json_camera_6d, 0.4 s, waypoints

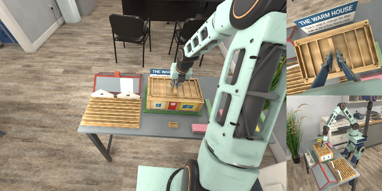R 188 -60 812, 2 39 92, 100 5 -4, 13. Base. Camera 729, 0 -63 -78
{"arm": {"position": [0.188, -0.060, 0.812], "rotation": [0.061, -0.920, 0.387, 0.998, 0.049, -0.039], "gripper": 0.013}, "base": [0.000, 0.000, 0.000]}

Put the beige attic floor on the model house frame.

{"arm": {"position": [0.188, -0.057, 0.815], "rotation": [0.060, -0.920, 0.386, 0.998, 0.049, -0.039], "gripper": 0.000}, "base": [0.000, 0.000, 0.000]}
